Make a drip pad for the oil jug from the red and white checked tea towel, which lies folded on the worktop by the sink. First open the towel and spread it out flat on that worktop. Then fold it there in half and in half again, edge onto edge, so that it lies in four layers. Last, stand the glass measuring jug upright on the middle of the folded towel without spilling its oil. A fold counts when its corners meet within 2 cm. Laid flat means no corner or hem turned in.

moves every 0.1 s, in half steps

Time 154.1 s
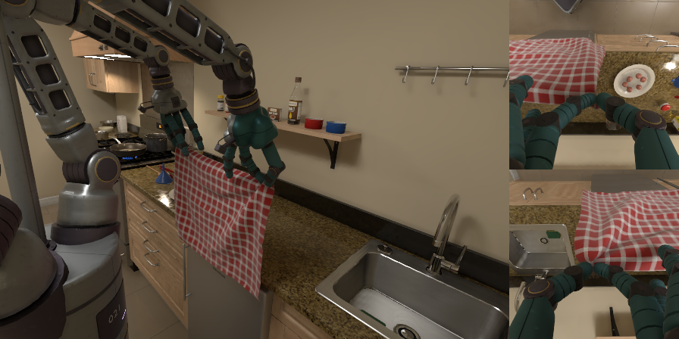C518 R514565443530591530429499571000t500483732i537628731m500511735r463629731e417460335 L421564536517597517429500570000t500518731i537375732m500492734r463376732e348456429

R547536547502500495500 L544540545503500497500
R560548559504500494500 L558552560503500497500
R558550560504500494500t500506498i500499500m500489496r500498500 L558554560505500496500e541484577
R554548555506500493500t500507497i500498501m500487495r500497501 L552550555506502493500e542488574
R548550550507500491500t500509497i500497501m500486494 L546552551
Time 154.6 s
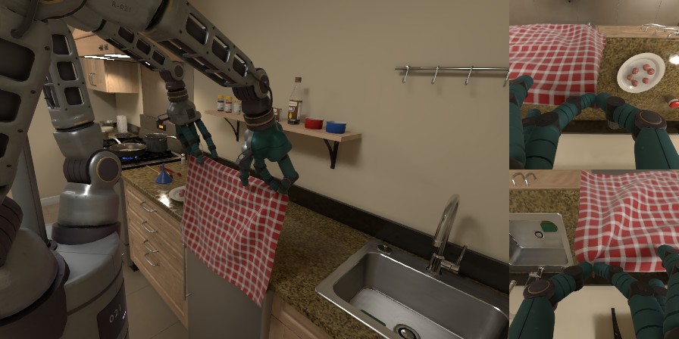C518 R528577456532589532429500571000t500482732i537627731m500511735r463627731e433466346 L434576550519597518429500570000t500518731i537375732m500492734r463376732e358452449

R547554547509500490500t500510496m500485493r500498501 L547554547506500493500
R548556549509500490500t500511496m500483493 L548558549506500493500
R550558548509500490500m500483492 L550558550508500493500
R550560548509500490500 L550558550
R548560549509500490500 L550556548507500495500
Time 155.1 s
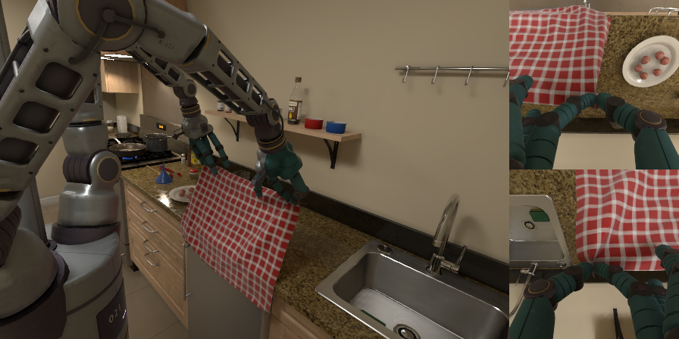C518 R541592469537585537429500571000t500483732i537625732m500510735r463625732e445474357 L447592563521595521429501570000t500518731i537375732m500492734r463376732e368452470

R547560547509500490500 L548556549506500493500
R548560549509500490500i500499500 L548558549506500493500
R550558548509500490500 L548558550506500493500
R548558549507500491500 L550558550507500495500
R549558546507502491500 L550558550509500495500
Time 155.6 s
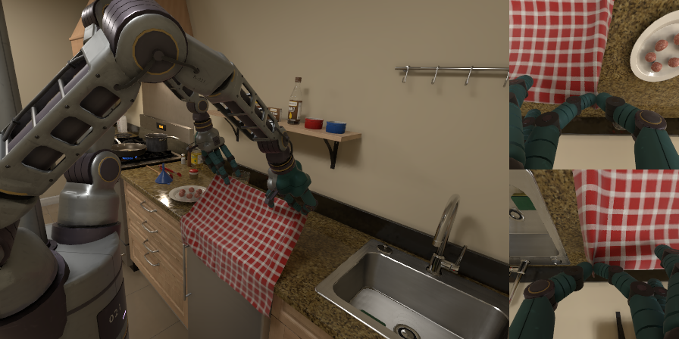C518 R554608483541581542429500570000t500483732i537624732m500510735r463625732e457484370 L460607576524594523429501570000t500518731i537375732m500492734r463376732e377457493

R550556548509500490500r500499500 L550556548508500493500
R548554549509500490500 L550556548507502491500
R549554546508500488500 L550556550508502493500
R550554550508500488500 L550558550508500493500
R550556550509502490500 L548556550508500493500
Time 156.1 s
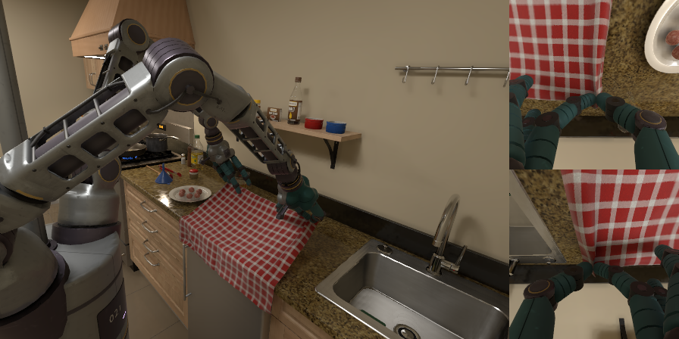C518 R567623496546576546429500570000t500483732i537624732m500510735r463624732e465497384 L474623590527592527429500571000t500518731i537375732m500492734r463376732e386467514

R552554549509502490500 L548556550508500493500
R550554548509500490500 L548556550508500493500e543556570
R550554548507500489500 L548556550508500493500e548558566
R550556548507500491500 L548554550508500493500e555558557
R548552550509500490500 L548552550508500493500e562556547
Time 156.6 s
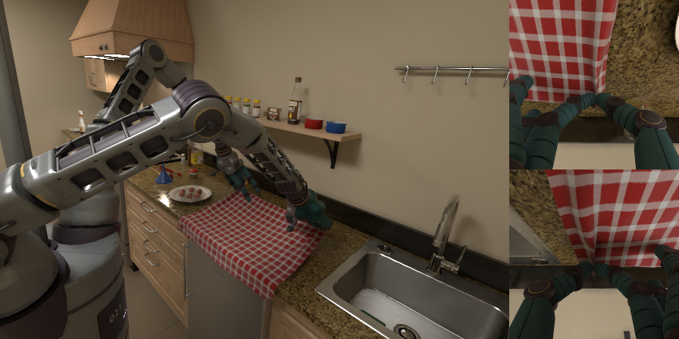C518 R581638509549571550429500570000t500483732i537624732m500510735r463624732e473515397 L487639603531590531429501571000t500518731i537375732m500492734r463376732e396480530

R549548546509502490500 L548548549e564554540
R544540544507502491500 L543542548507500495500e561552533
R540530541507500491500 L539534543507500495500e555546527
R535526536 L533528537506500493500e547542523
R532520529506500493500 L529518532506500493500e542536516
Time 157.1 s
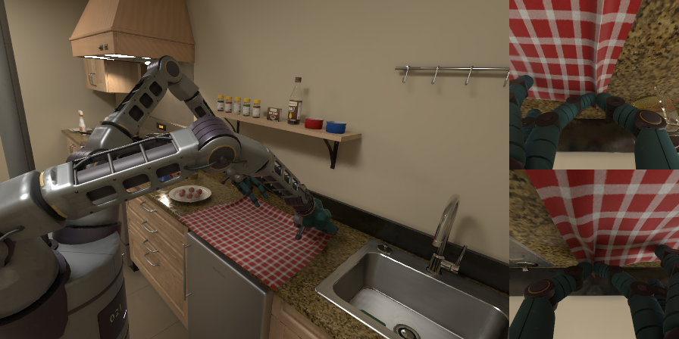C518 R592649520552567553429500570000t500483732i537624732m500510735r463624732e478535405 L499651614534588533429501571000t500518731i537375732m500492734r463376732e407492539

R523514523 L522514526e536532512
R513504512 L511506513e526522507
R503496503 L504496505e517510505
L497492499504500499500e511506502
Rt500509496m500485493
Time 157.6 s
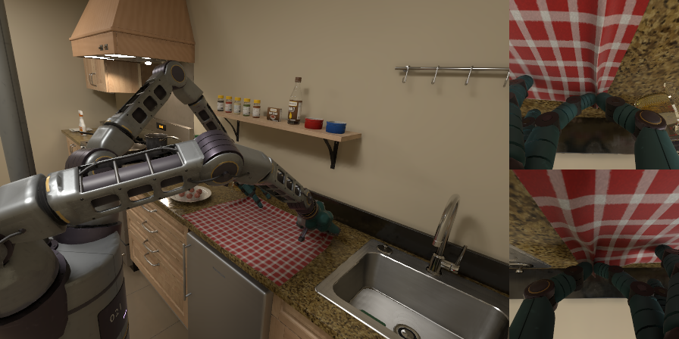C518 R596652524553565554429500570000t500483732i537624732m500510735r463624732e480542406 L502653618536587535430501571000t500518731i537375732m500492734r463376732e411495540

Rm500484493
Rt500507497m500488495
Rt500509496m500486494
hold
Rt500510496m500484493
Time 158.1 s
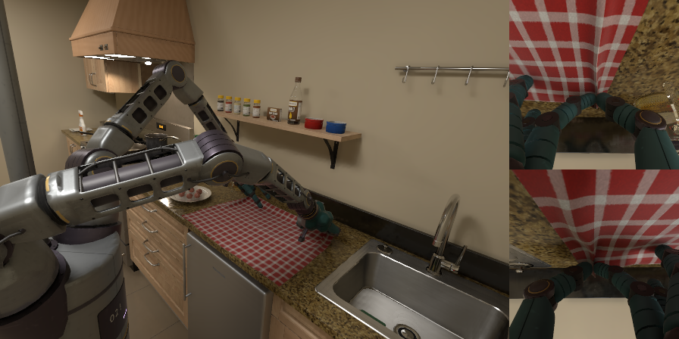C518 R596652524554565554429500570000t500483732i537624732m500510735r463624732e480542406 L502653618536586535429500571000t500518731i537375732m500492734r463376732e411495540

Rt500511496m500483493
hold
hold
hold
Rm500483492
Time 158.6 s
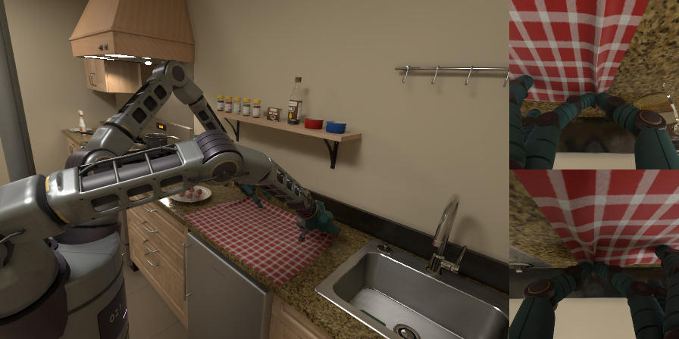C518 R596652524554565554429500570000t500483732i537624732m500510735r463624732e480542406 L502653618536586535429500571000t500518731i537375732m500492734r463376732e411495540

hold
Rt500508496i500504499m500486493r500504498 L497496499t500494497i500496498m500511494r500496498
R499496496t500498498i500519491m500501497r500518491 Lt500503499i500481490m500497498r500481490
R500498496t500486500i500524487m500517500r500528484 L496498500t500514501i500469481m500481500r500472484
Rt500482500i500528482m500522500r500530481 L496498500t500517501i500472482m500476501r500477486
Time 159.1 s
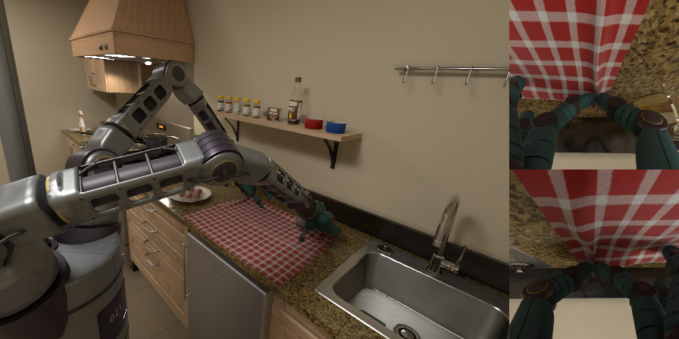C518 R596652523554565554429500570005t500480731i537640725m500513733r463640724e480542406 L502653618536586535429500571005t500521730i537359723m500488732r463359724e411495540

R499496496t500483501i500521485m500521502r500524482 L496498500t500515502i500479485m500478502r500479485
R499496496t500491501i500517487m500510501r500514489 L496496500i500487490m500489501r500485488
R500496494t500497500r500507494 L496496500
R500498494r500503498 L496498501t500501500
L496498501
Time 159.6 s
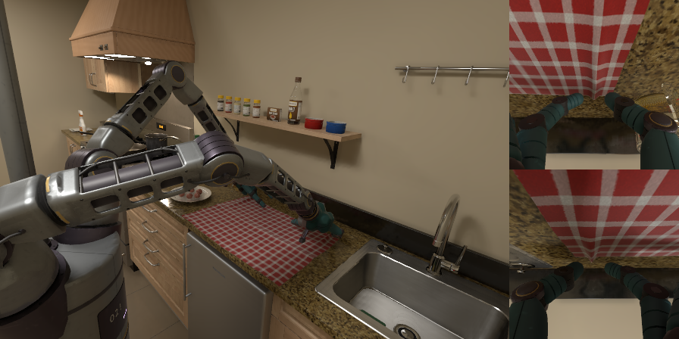C518 R597652523554565554429500570040t500465732i537665706m500533735r463664706e480542406 L501654619536586535430500571040t500535732i537335706m500467734r463336707e411496540

R499498496 L494498500
R499496496 L494496500
R500496494 L496496500
hold
hold
